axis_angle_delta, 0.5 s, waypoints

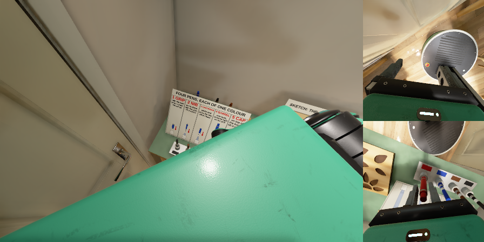R 247 -271 921, -1 -1 -100, 31 95 -1, 28. L 130 289 706, 0 0 -100, 0 -100 0, 110. Base. Head -26 60. Camera 111 -30 1676, 45 -22 -87, -43 -90 0

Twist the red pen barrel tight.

right position: 0.0 0.0 0.0; rotation: 0.01 0.00 1.00 35.7
left position: 0.0 0.0 0.0
base: 0.0 0.0 0.0
